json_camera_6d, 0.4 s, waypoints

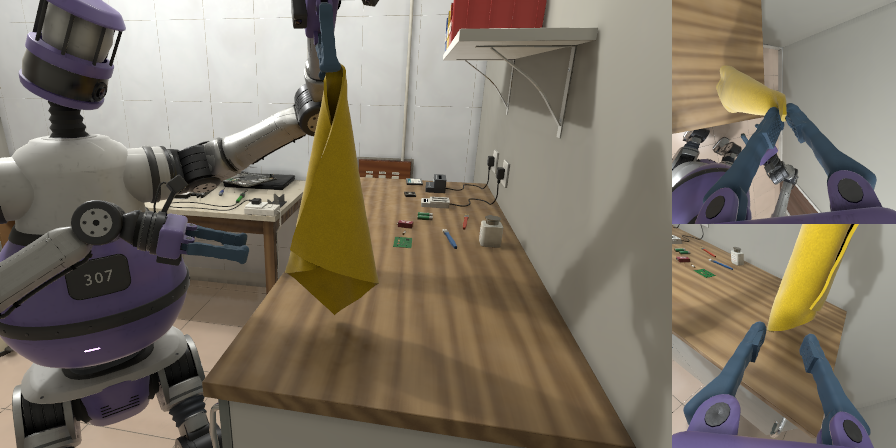R -165 39 721, 93 19 31, 24 32 -92, 45. L -10 -235 644, 13 95 -28, 11 -29 -95, 3. Camera 1340, 1 -95 -32
{"right": {"position": [-0.165, 0.039, 0.721], "rotation": [0.276, -0.929, -0.248, 0.238, 0.316, -0.918], "gripper": 0.045}, "left": {"position": [-0.010, -0.235, 0.644], "rotation": [0.985, -0.096, 0.140, 0.106, -0.295, -0.950], "gripper": 0.003}}

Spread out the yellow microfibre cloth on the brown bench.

{"right": {"position": [-0.166, 0.039, 0.721], "rotation": [0.276, -0.929, -0.248, 0.237, 0.316, -0.919], "gripper": 0.045}, "left": {"position": [-0.010, -0.235, 0.644], "rotation": [0.985, -0.097, 0.140, 0.106, -0.295, -0.950], "gripper": 0.006}}
